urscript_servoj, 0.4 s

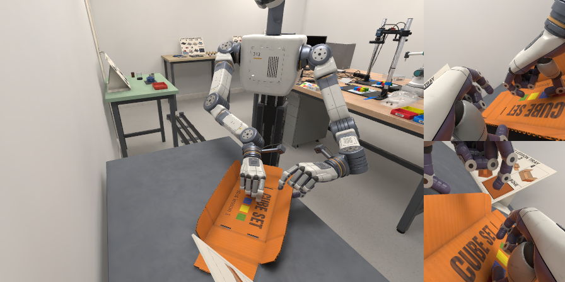R joints 52 -8 -65 53 -10 -37 57, 700 174 866, 46 16 -87, 79 36 49, 23, tips 4 20 105, 17 72 107, 6 43 74, -10 40 66, -21 39 60. L joints 26 29 -6 75 94 -48 -67, 677 260 920, 52 -44 -74, -54 50 -68, 35, tips 16 -15 116, 15 -86 120, 6 -44 75, -10 -40 66, -22 -39 60. Torso joints 711. Camera 1233 314 1367, -77 -43 -47, -48 88 -1
servoj([0.9032, -0.1473, -1.1400, 0.9210, -0.1674, -0.6507, 0.9960]) # right
rq_move(194) # right
set_thumb([0.004, 0.020, 0.105]) # right
set_index([0.017, 0.072, 0.107]) # right
set_middle([0.006, 0.043, 0.074]) # right
set_ring([-0.010, 0.040, 0.066]) # right
set_little([-0.021, 0.039, 0.060]) # right
servoj([0.4490, 0.5032, -0.1008, 1.3162, 1.6483, -0.8407, -1.1680]) # left
rq_move(162) # left
set_thumb([0.016, -0.015, 0.116]) # left
set_index([0.015, -0.086, 0.120]) # left
set_middle([0.006, -0.044, 0.075]) # left
set_ring([-0.010, -0.040, 0.066]) # left
set_little([-0.022, -0.039, 0.060]) # left
set_torso([0.711])

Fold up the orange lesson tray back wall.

servoj([0.8594, -0.1706, -1.1163, 0.8542, -0.3023, -0.5848, 1.1212]) # right
rq_move(177) # right
set_thumb([0.016, 0.012, 0.106]) # right
set_index([0.017, 0.072, 0.108]) # right
servoj([0.4537, 0.4793, -0.1052, 1.2939, 1.6550, -0.8334, -1.1717]) # left
rq_move(151) # left
set_thumb([0.027, -0.010, 0.118]) # left
set_index([0.015, -0.086, 0.119]) # left
set_middle([0.006, -0.043, 0.075]) # left
set_ring([-0.010, -0.041, 0.065]) # left
set_little([-0.021, -0.039, 0.060]) # left
set_torso([0.709])
